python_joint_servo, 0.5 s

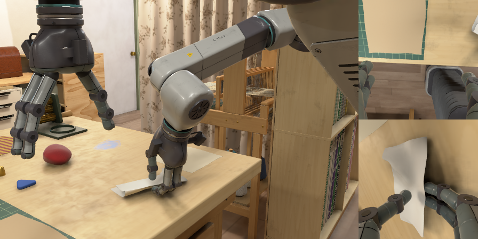R joints 135 -9 -119 73 -80 72 96, 611 119 901, 45 -16 -88, -83 29 -48, 17, tips 0 -19 145, 12 16 146, -12 16 146. L joints -2 134 20 88 -48 88 -77, 562 373 1085, 0 0 -100, 0 -100 0, 126, tips 0 75 145, 12 -74 147, -12 -74 147. Torso joints 142. Camera 138 687 1238, 57 -78 -26, -81 -59 0
right.servo_j([2.359, -0.149, -2.075, 1.278, -1.402, 1.250, 1.679])
right.gripper.move(0.017)
right.move_thumb(0.000, -0.019, 0.145)
right.move_index(0.012, 0.016, 0.146)
right.move_middle(-0.012, 0.016, 0.146)
left.servo_j([-0.042, 2.347, 0.349, 1.541, -0.840, 1.534, -1.351])
left.gripper.move(0.126)
left.move_thumb(0.000, 0.075, 0.145)
left.move_index(0.012, -0.074, 0.147)
left.move_middle(-0.012, -0.074, 0.147)
torso.move(0.142)

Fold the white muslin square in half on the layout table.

right.servo_j([2.335, -0.096, -2.007, 1.253, -1.315, 1.295, 1.528])
right.gripper.move(0.026)
right.move_thumb(0.000, -0.021, 0.145)
right.move_index(0.012, 0.022, 0.147)
right.move_middle(-0.012, 0.022, 0.147)
left.servo_j([-0.042, 2.348, 0.350, 1.540, -0.839, 1.534, -1.351])
